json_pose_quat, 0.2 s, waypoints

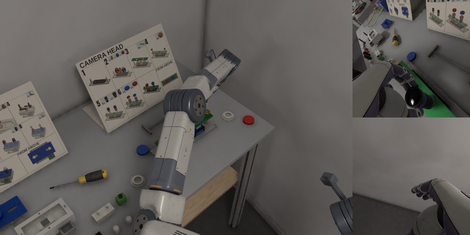R 519 42 274, 0 0 -100, 100 0 0, 96, tips 15 -12 123, 21 106 124, 4 106 125, -13 107 122, -28 104 102. L 353 712 131, 0 0 -100, 99 13 0, 38, tips 15 -20 125, 24 -73 125, 6 -73 126, -10 -41 66, -21 -39 59. Base. Camera -17 -206 1097, 21 67 -72, 95 -30 0
{"right": {"position": [0.519, 0.042, 0.274], "rotation": [0.000, -0.707, -0.707, 0.000], "gripper": 0.096, "thumb": [0.015, -0.012, 0.123], "index": [0.021, 0.106, 0.124], "middle": [0.004, 0.106, 0.125], "ring": [-0.013, 0.107, 0.122], "little": [-0.028, 0.104, 0.102]}, "left": {"position": [0.353, 0.712, 0.131], "rotation": [0.002, 0.659, 0.752, 0.001], "gripper": 0.038, "thumb": [0.015, -0.020, 0.125], "index": [0.024, -0.073, 0.125], "middle": [0.006, -0.073, 0.126], "ring": [-0.010, -0.041, 0.066], "little": [-0.021, -0.039, 0.059]}, "base": [0.000, 0.000, 0.000]}

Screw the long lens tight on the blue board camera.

{"left": {"position": [0.353, 0.712, 0.132], "rotation": [-0.001, 0.670, 0.742, 0.000], "gripper": 0.032, "thumb": [0.015, -0.022, 0.124], "index": [0.024, -0.068, 0.125], "middle": [0.006, -0.070, 0.126]}}
